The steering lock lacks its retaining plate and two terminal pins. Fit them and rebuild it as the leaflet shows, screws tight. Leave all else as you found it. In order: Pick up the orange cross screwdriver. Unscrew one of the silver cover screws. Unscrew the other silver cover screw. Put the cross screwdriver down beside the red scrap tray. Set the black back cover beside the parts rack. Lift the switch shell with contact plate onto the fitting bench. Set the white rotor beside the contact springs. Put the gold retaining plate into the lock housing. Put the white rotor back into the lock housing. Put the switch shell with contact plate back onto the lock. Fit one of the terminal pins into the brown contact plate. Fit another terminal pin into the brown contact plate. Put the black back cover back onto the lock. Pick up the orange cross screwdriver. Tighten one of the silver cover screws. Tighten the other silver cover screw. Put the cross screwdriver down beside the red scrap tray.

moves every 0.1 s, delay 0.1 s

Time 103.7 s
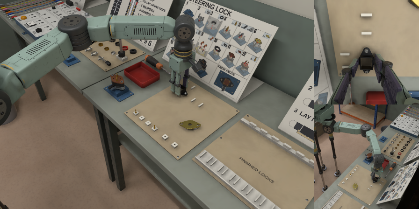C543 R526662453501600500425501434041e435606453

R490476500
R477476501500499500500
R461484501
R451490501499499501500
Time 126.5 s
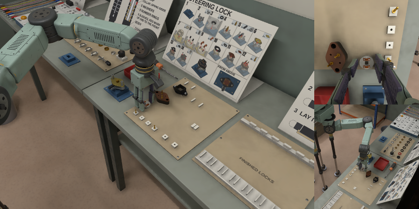C543 R492665433499600500425500434041e408605464

hold
hold
hold
hold
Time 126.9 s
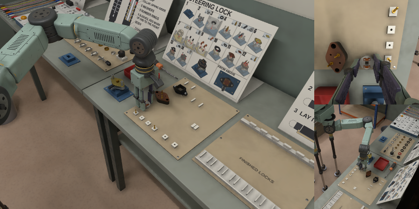C543 R492665433499600500425500434034e408605464

R500494500
R499488500
R493481505
R486476512500499500500e483493502
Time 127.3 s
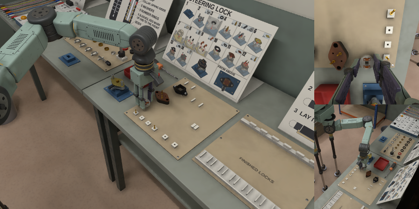C543 R492661433500600500425500434034e408604464

R476475520
R468477525500499500500
R464478528500499500500
R464478528500498501500
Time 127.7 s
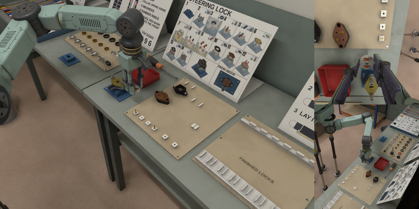C543 R481651442500600500426500433034e396600466

R465479528
R468484525500499501500
R477500518
R487516509
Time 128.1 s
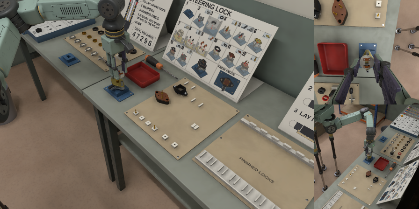C543 R467643454500600500427500431034e380598465

R496520503
R500515501
R500508500
hold
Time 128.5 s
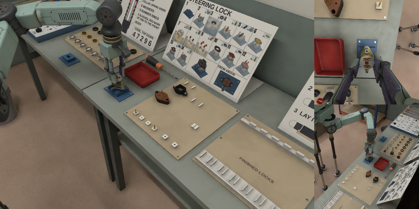C543 R465650455499600500427500431034e376601465

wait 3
R501501500
R501502500
R500504500
R500505500
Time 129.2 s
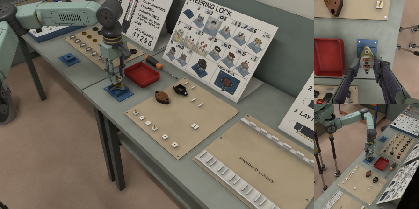C543 R465651455499600500427500431034e376602466

R500505500
R500505500
hold
R500501500
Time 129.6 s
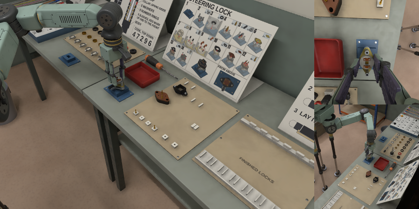C543 R465653455499600500427500431034e376603466

hold
hold
R500500500500500500515
R500500500500500500510
hold
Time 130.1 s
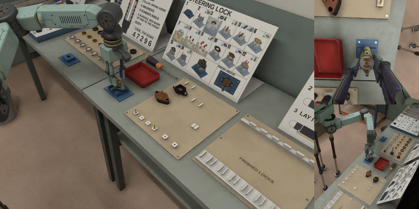C543 R465653455499600500427500431037e376603466

hold
R500497500
R500492500
R502484500500500500509
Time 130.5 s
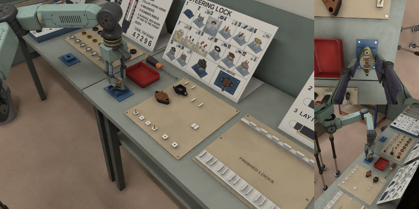C543 R465652455499600500427500431044e376603466

R505476499
R516481495
R532496490500501500500
R544509487
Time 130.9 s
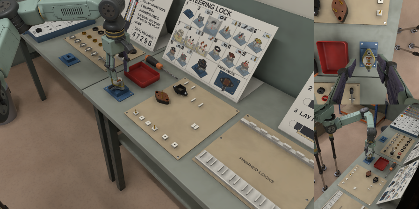C543 R470645454500600500427500432053e380598465

R549513486500501500500
R548513486500501500500
R547513486500502499500
R545512487
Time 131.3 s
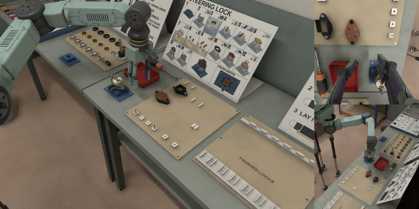C543 R490650447499600500426499433053e400599465

R541511488
R532509491501501499500
R522506494
R512504497
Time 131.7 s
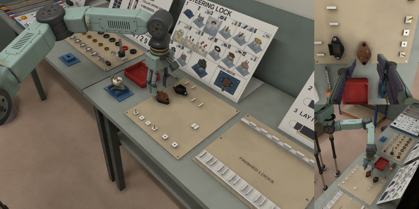C543 R506654442499600500425499434053e417601461

hold
R501500500
hold
hold
R500504500
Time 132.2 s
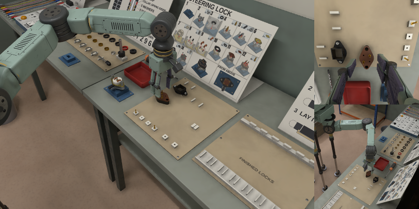C543 R508655442500600500425500434053e420601460

R500509500499501500500
R499516500
R499519501
R500515500
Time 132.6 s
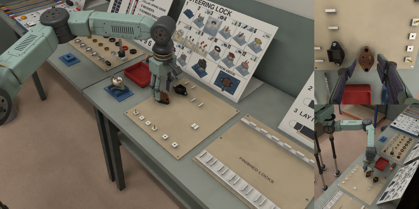C543 R508660442500600499424499435053e420603461

R500508500
R500503500
R500501500
R500501500500500500480
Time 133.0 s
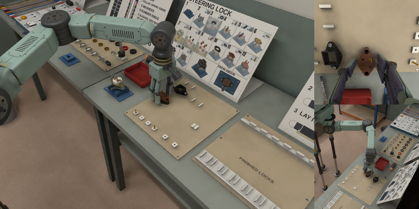C543 R508663442500600499424500435053e420605461

hold
R500500500
hold
hold
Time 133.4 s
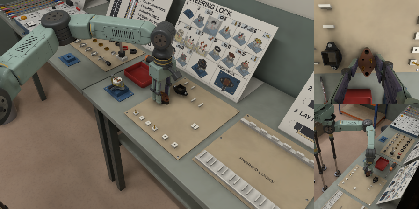C543 R508663442500600499424500435043e420605461

hold
hold
hold
R500494500
R498487501
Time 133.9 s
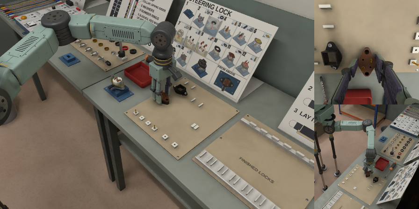C543 R508663442500600499424500435042e420605461

R489480503500499500500e489494503
R477477506
R464478511500499500500
R455480513500498500500
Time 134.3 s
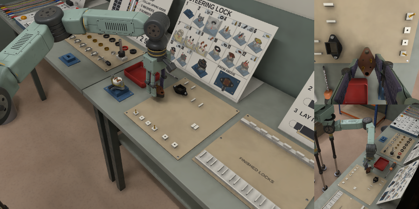C543 R501655444500600500425500434042e415603462

R451481514
R451482514499498501500
R451482515
R453483514499498501500
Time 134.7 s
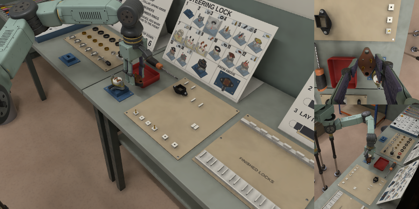C543 R480646450501600500427501432042e395599466

R460491511
R469499509500499501500
R483507505
R495512501
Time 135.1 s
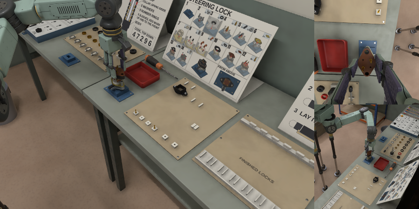C543 R465643455501600500428500431042e377598465

R500509500
hold
hold
R500500500
hold
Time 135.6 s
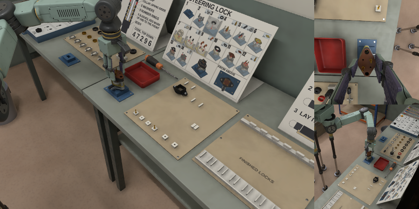C543 R465646455500600499428500431042e376600465

R500501501
hold
R500502501
R500503500
R500505500
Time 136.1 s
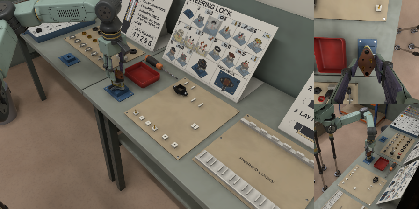C543 R465647455500600499428500431042e376600465

R500506500
R500507500
R500506500
R500506500
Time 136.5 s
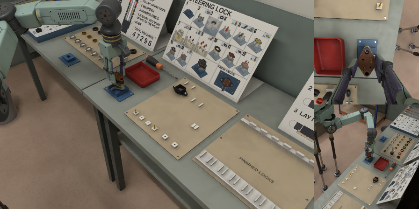C543 R465650455500600499428500431042e376601465

R500506500
R500505500
hold
R500501500
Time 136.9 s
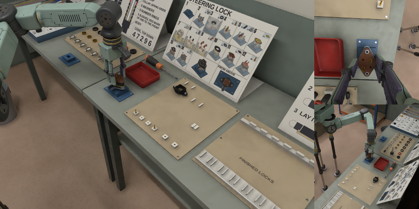C543 R465652455500600500428500431042e376602466

hold
hold
R500500500500500500515
R500500500500500500510
hold
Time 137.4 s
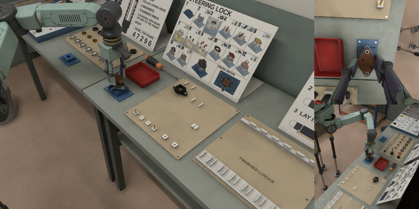C543 R465652455500600500428500431043e376602466

hold
hold
hold
R500497500
R500491500
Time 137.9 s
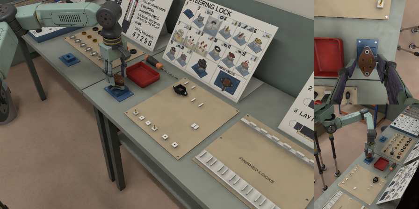C543 R465652455500600500428500431052e376602466

R500482500
R500472500
R503475495500493500461
R509489486500480500500
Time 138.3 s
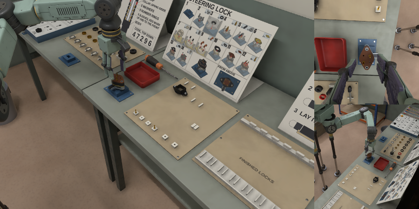C543 R465643455500600500429500430052e376598465

R516505476500466501500
R520515470500456501500
R522519466500450500500
R523521464500447499500e527491498
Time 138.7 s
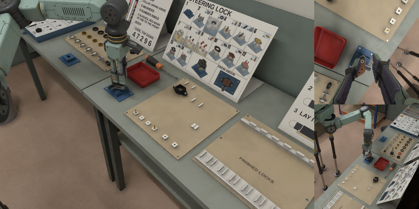C543 R472646444499600500474500403026e383593464

R523521465500448499500
R521520467500452500500
R518516472500459500500
R514513478500467499500
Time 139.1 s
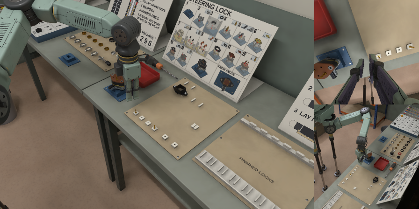C543 R481654430499600500545501411013e396588462

R510509484499475499500e515498497
R506506489499484500500e509506501
R503503494500492500500e506508502
R502501498500497499500
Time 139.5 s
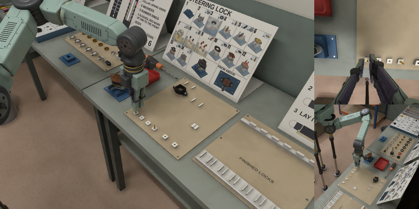C543 R485658423499600500571500430013e403587461

hold
R499500500500500500500
hold
R500503500
R500507501
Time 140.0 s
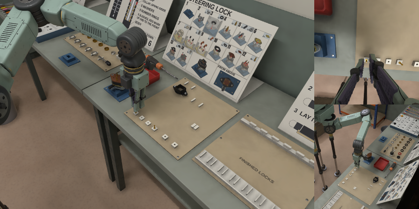C543 R485658423500600500572500431013e403588462

R500510501
R500509501
R501506500
R500503500
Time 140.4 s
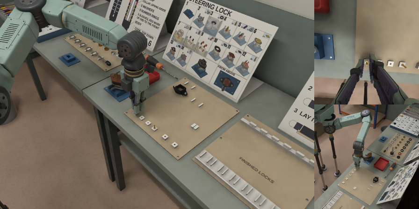C543 R485662423500600500572500431013e404590462

R500502500
hold
hold
R500499500500500500487
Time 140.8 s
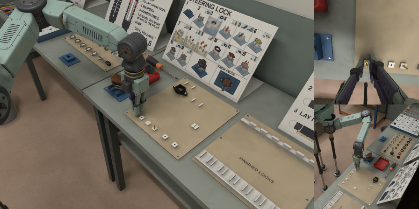C543 R485663423500600500572500431013e404590462

hold
hold
hold
hold
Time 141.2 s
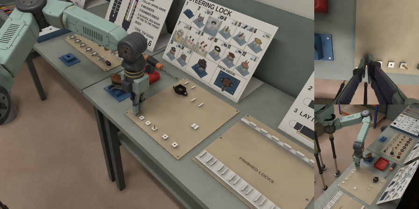C543 R485662423500600500572500431003e404590462

hold
hold
hold
R500496500
R500490501
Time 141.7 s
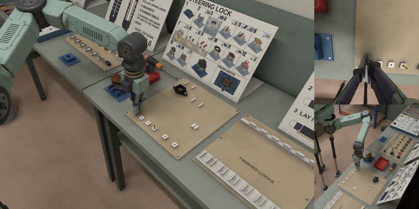C543 R485662423500600500572500431003e404590462

R498482504
R495476510
R488475524500499501500
R482475537
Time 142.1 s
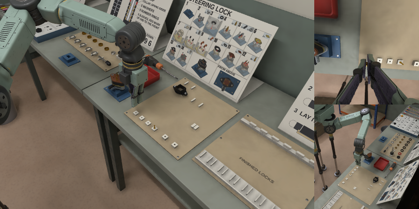C543 R483654426500600500572500431003e401587461

R478476542500498500500
R479477542500498500500
R479477542500498500500
R480481540
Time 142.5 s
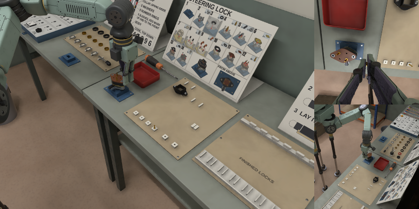C543 R474644445500600499574499433003e387584462

R485496529
R491511518500499501500
R497517508
R499515502
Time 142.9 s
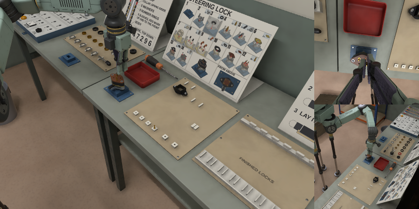C543 R469643456500600499575500434003e379585462

hold
R500503500
hold
hold
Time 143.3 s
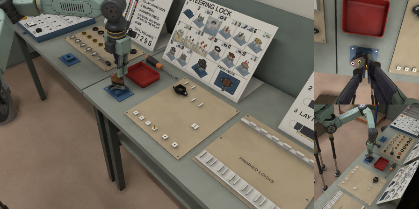C543 R469646456500600499575500434003e379587462

R500501500501500499500
R500502500
R500503500
R500504499
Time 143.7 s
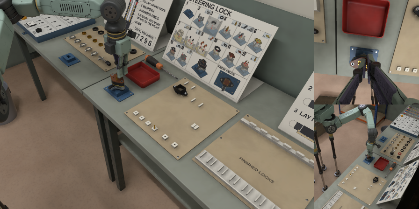C543 R469647456501600500575500434003e378587462

R500504499
R500503500
hold
R500502500
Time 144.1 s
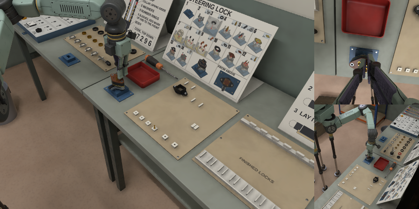C543 R469648456501600500575500434003e378588462

R500501500
R500500500
R500499500
R500498500
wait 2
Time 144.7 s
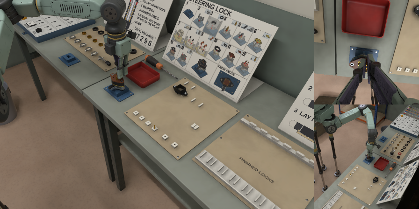C543 R469647456501600500575500434003e378587462

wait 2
R500501500
R500502500
R500502500
R500501500500500500514
R500501500500500500503
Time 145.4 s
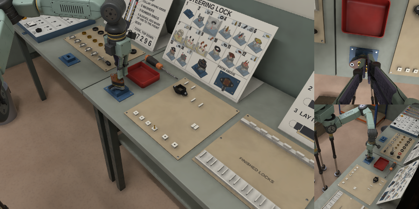C543 R469648456501600500575500434003e378587462

R500499500e501503501
R500493500
R501487499500500500505
R504484493500501500500
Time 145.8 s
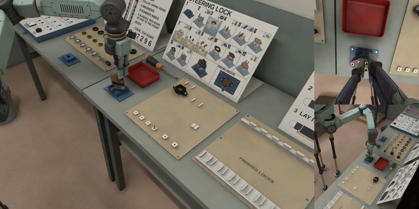C543 R469647456501600500575500434008e378588462

R509485484500502500500
R516496471500503501500
R523509460500505501500
R527516455500506500500
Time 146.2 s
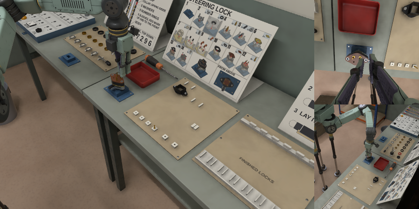C543 R473642449500600500574500432013e383585462

R526516456500505500500
R526516454500505500500
R526516454500505500500
R526516454499505499500
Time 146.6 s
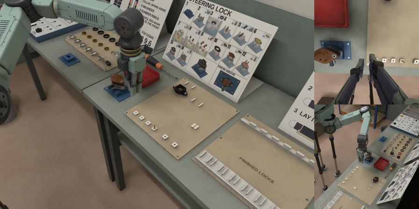C543 R484649430499600501568501427013e399585461

R526515454499505499500
R525514458500505500500
R522513462500505500500
R516510472
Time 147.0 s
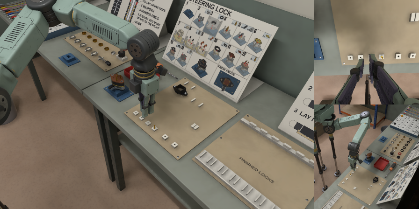C543 R494655410499600501562501422013e418586457

R509505484499502499500
R504502493
hold
hold
